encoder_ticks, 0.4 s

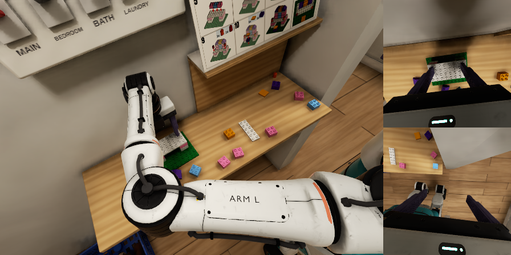R joints 117 52 -78 126 -57 106 -100, 297 -199 282, 0 0 -100, 0 -100 0, 128. L joints 90 67 -95 78 91 -85 19, 486 477 67, 0 0 -100, 13 -99 0, 85. Torso joints 287. Base. Camera 81 463 652, 56 -13 -82, -39 -91 -13
3375,2643,1159,3476,1404,3254,909,128,3074,2810,962,2941,3086,1084,2265,85,287,0,0,2048

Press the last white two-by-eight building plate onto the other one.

3375,2635,1157,3467,1403,3256,908,128,3055,2803,957,2928,3087,1104,2259,85,286,0,0,2048
